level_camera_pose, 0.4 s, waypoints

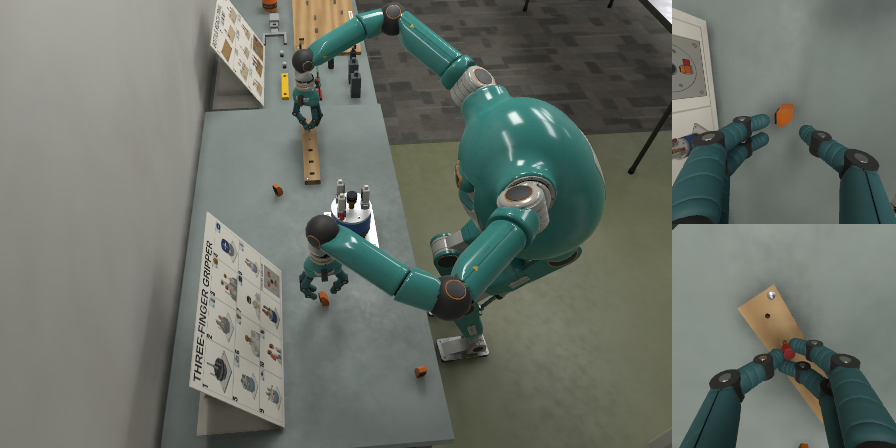R -93 1100 1360, 1 100 -5, 92 -3 -39, 0, tips 0 -8 145, 12 13 148, -12 0 143. L -29 1081 691, 0 100 0, 99 0 12, 32, tips 0 25 145, 12 -24 147, -12 -24 147. Base. Camera 1153, 0 77 64, 100 0 0
R477775590501600495592497461000t500500500i500500500m500500500 L493770423500600500599500512032t500500500i500500500m500500500 B500500500

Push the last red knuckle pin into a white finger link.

R477771587502599490592494462000t500515492i500480491m500495498
